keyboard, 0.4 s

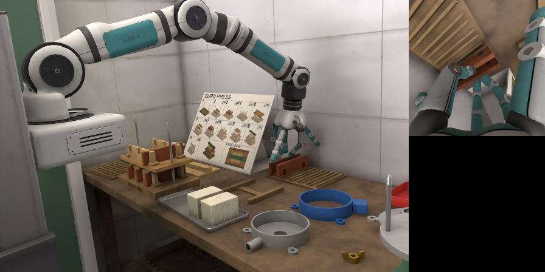R 251 334 1198, -11 98 13, -60 -17 78, 18, tips 0 -17 146, 112 -37 130, 10 13 146, -10 14 146, -113 -37 129. Base. Camera 423, -2 21 98, 100 9 0

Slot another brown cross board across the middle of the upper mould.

> d3 f11
